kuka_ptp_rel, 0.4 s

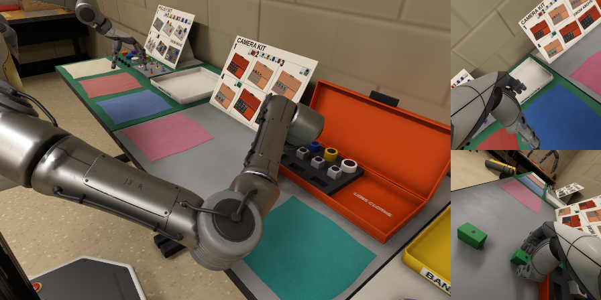R joints 46 49 -36 94 95 -79 -50, 637 -221 32, -1 0 -100, -2 100 0, 32, tips 15 27 134, 26 76 135, 7 75 135, -11 43 71. L joints 77 114 -89 112 -88 38 -161, 494 485 179, 0 0 -100, -100 0 0, 104, tips 9 10 133, 25 -112 135, 6 -113 135, -11 -113 131. Torso joints 621. Base. Camera 174 -764 585, 44 71 -56, 85 -53 0

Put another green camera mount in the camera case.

R: GRIP(20.5)
R: SET_thumb({thumb_x 1.0, thumb_y 4.1, thumb_z 0.0})
R: SET_index({index_x 0.0, index_y -6.1, index_z 0.0})
R: SET_middle({middle_x 0.0, middle_y -6.6, middle_z 0.1})
